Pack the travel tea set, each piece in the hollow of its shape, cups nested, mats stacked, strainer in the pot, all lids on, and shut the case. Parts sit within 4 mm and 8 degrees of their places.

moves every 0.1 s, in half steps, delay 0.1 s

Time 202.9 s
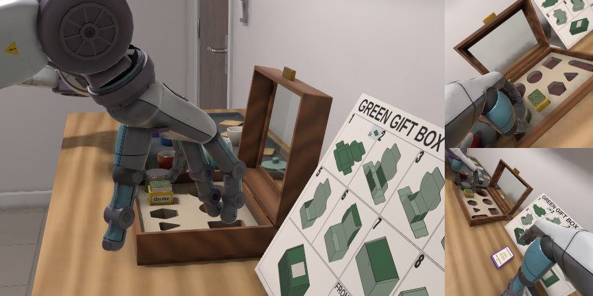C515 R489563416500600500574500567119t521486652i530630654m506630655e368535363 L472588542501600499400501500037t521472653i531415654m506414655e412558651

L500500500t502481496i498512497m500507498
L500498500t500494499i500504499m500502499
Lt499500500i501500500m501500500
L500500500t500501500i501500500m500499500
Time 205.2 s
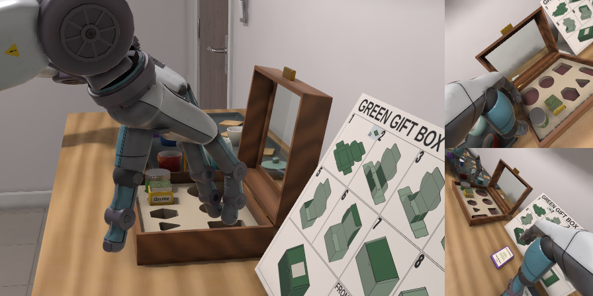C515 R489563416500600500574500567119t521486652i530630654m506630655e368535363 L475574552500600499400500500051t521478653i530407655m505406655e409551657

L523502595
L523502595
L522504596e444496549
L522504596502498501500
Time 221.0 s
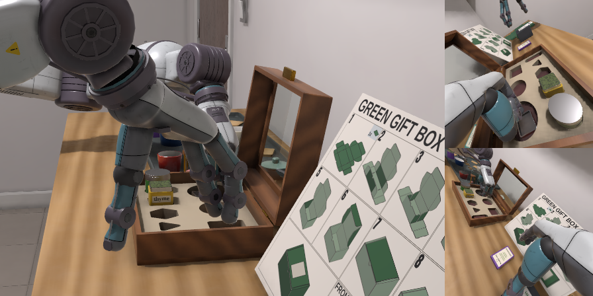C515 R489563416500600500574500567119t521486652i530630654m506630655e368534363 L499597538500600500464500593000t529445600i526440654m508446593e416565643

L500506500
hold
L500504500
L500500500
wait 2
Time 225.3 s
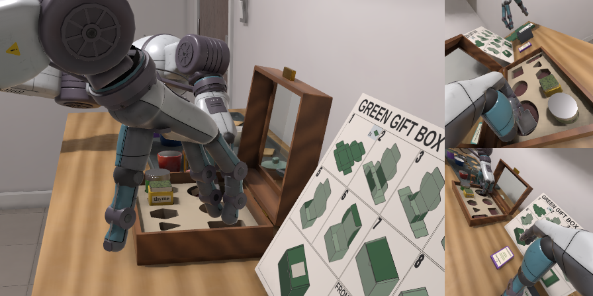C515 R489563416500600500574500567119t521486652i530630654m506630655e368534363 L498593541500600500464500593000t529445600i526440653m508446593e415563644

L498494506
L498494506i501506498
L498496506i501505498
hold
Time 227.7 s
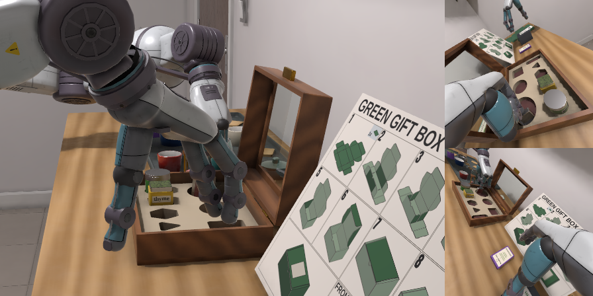C515 R489563416500600500574500567119t521486652i530630654m506630655e368534363 L495588547500600500464500593000t529446600i526441653m508446593e413562649

L499502507i500501500
hold
L499502502
hold
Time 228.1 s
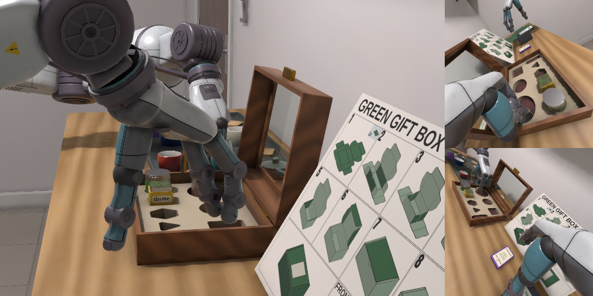C515 R489563416500600500574500567119t521486652i530630654m506630655e368534363 L495588548500600500464500593000t529446600i526442653m508446593e412562650

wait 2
L500500500i500499500
L500498500
L500494500i499499500
L501488498i499497501
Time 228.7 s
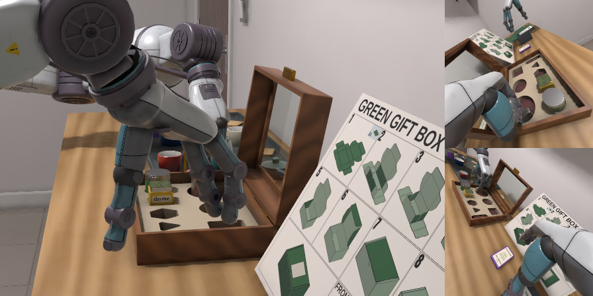C515 R489563416500600500574500567119t521486652i530630654m506630655e368534363 L495588548500600500464500593000t529445600i526441653m508446593e412562650

L501474496i500499501
L501464493e510474495
L501466490504492498500
L502476491511482496500
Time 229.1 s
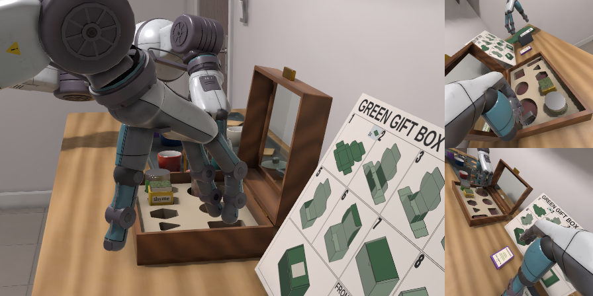C515 R489563416500600500574500567119t521486652i530630654m506630655e368534363 L495583547500600500464500593000t529445600i526439654m508446593e413559650

L501488490512476495500i500501500
L501494490514474493500
L502500491514474493500
L502500491514472493500
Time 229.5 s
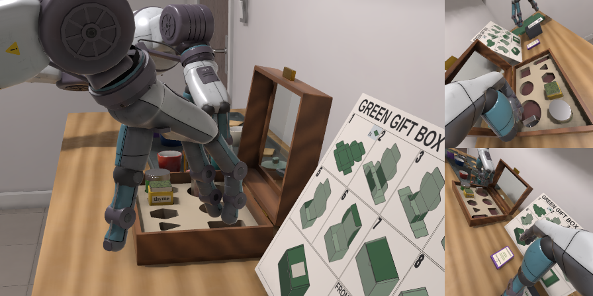C515 R489563416500600500574500567119t521486652i530630654m506630655e368534363 L495579545503600509449493586000t529445600i526440654m508446593e415553649

L501500490515472495500
L502500491515474495500
L502500491515474492500
L502502491515474492500e517472478
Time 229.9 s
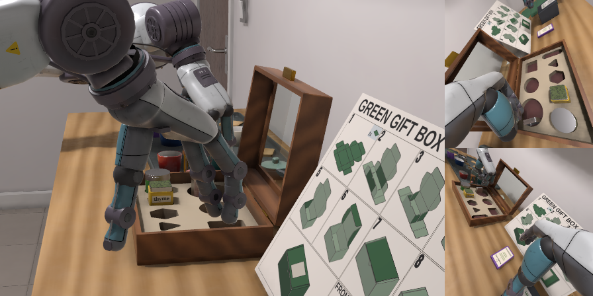C515 R489563416500600500574500567119t521486652i530630654m506630655e368534363 L496579544503598521432487572000t529445600i526440654m508446593e418548646

L502500491515474495500
L502500491515472495500
L502502489517472493500
L504502490517474493500
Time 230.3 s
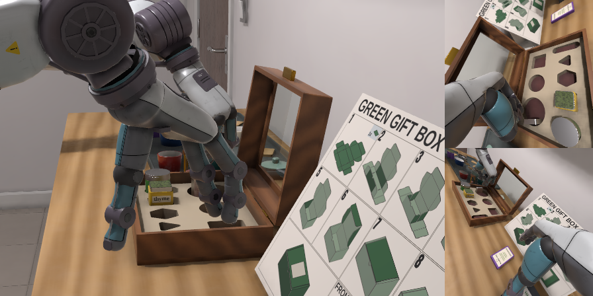C515 R489563416500600500574500567119t521486652i530630654m506630655e368534363 L497580543502595532418484555000t529445600i526440654m508446593e421543640

L502502491515474495500
L502502491514474493500
L502500491515474492500
L502500491517474493500
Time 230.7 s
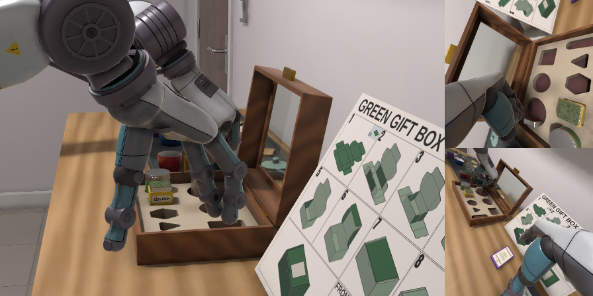C515 R489563416500600500574500567119t521486652i530630654m506630655e368534363 L497580542499591542408483536000t529445600i526440654m508446593e426540632

L504500490515474495500e521478452
L504502490515472495500
L505502491515472495500e518466449
L505502491515474495500e515450449
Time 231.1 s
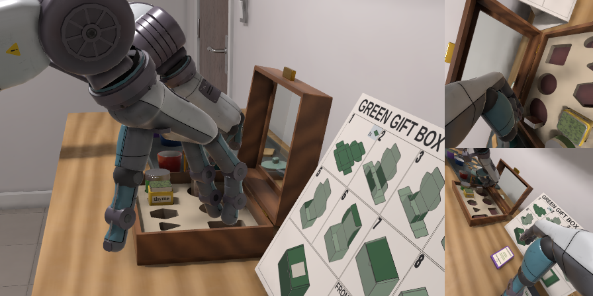C515 R489564416500600500574501567119t521486652i530630654m506630655e368535363 L498580540494586551402485514000t529445600i526440654m508446593e430536622

L504500493517474493500e514446445
L502502491517474493500e513450440
L505502491515474495500e510452440
L505502491515474495500e509458439
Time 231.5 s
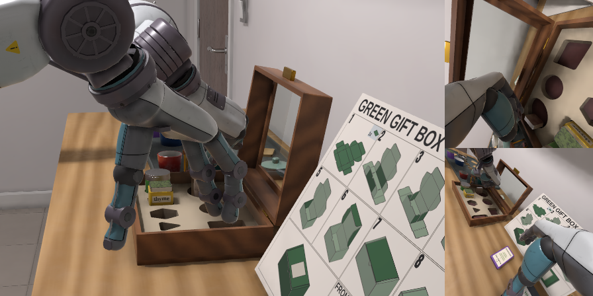C515 R489563416500600500574500567119t521486652i530630654m506630655e368534363 L498580539486580558401489492000t529445600i526440654m508446593e433526610

L505500491514474493500e506458439
L504502493514474493500e505462437
Re498496499 L504498495512476495500e503468439
L502502494511480496500
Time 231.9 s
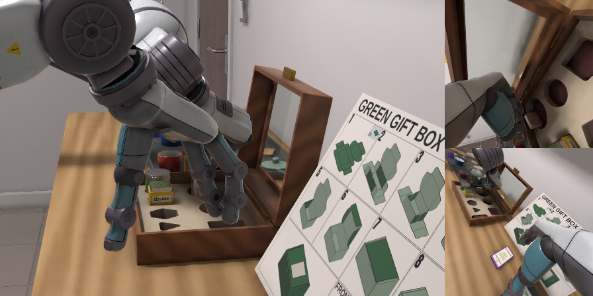C515 R489563416500600500574500567119t521486652i530630654m506630655e368534363 L499580538477574563404495471000t529445600i526440654m508446593e434517596

L504502495508484497500
L503502497505490497500e501498474
L503500500504494498500
hold
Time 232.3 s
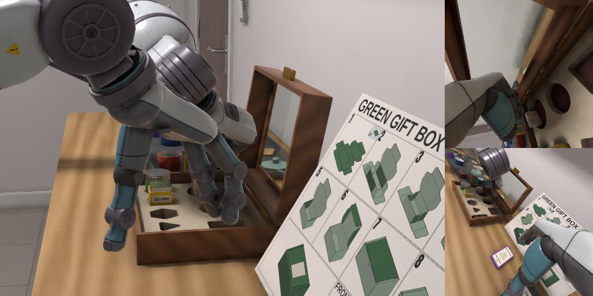C515 R489563416500600500574500567119t521486652i530630654m506630655e368534363 L499580537471571564409499459000t529445600i526440654m508446593e435516588

L498500499
hold
hold
Lt500499507i498490503
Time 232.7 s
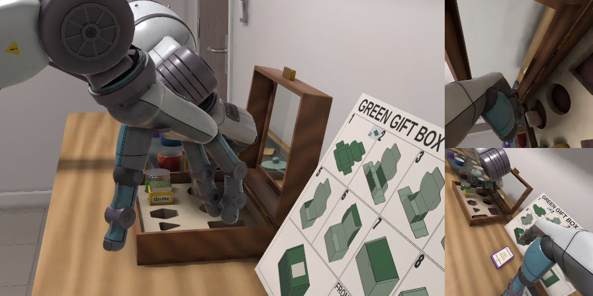C515 R489563416500600500574500567119t521486652i530630654m506630655e368534363 L499580537471570565409500458000t529445600i526440654m508446593e435515587

Lt498510535i497470505
Lt493539552i496447502
Lt493562542i497448499
Lt495556517i499465496
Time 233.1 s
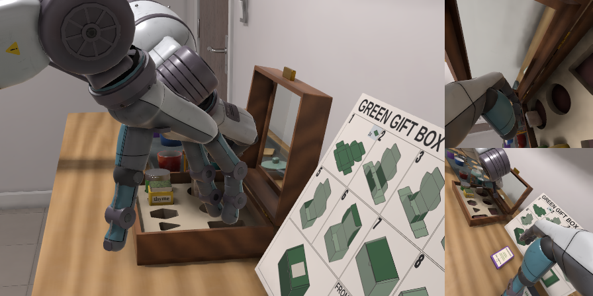C515 R489563416500600500574500567119t521486652i530630654m506630655e368534363 L499580537471570565409500459006t527455635i523413659m508446593e435515587

Lt499529502
Lt500512498i500486496
Lt500506499
hold
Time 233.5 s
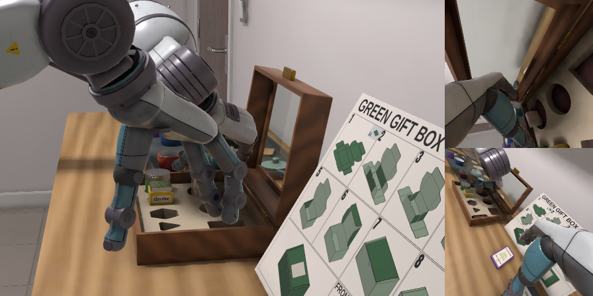C515 R489563416500600500574500567119t521486652i530630654m506630655e368534363 L499580537471570565409500459077t522510653i522381656m508446593e435515587

L500502503t500494501i500504500
L498506506t500489501
L496510510t500488501i500507500
L494514513t499489500i499504499
